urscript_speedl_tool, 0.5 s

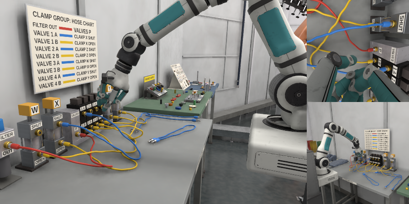R -180 203 842, -45 89 2, -25 -14 96, 23, tips 0 -16 147, -20 6 93, 15 21 146, -9 13 147, 12 4 124. Base. Camera 393, 0 22 98, 100 -1 0

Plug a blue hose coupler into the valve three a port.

speedl(in_tool([-0.137, 0.033, -0.048, 0.22, 0.01, -0.43]), a=5)
rq_move(218)
set_thumb([0.000, 0.000, 0.000])
set_index([0.000, 0.000, 0.000])
set_middle([0.000, 0.000, 0.000])
set_ring([0.000, 0.000, 0.000])
set_little([0.000, 0.000, 0.000])
set_base([0.000, 0.000, 0.000])
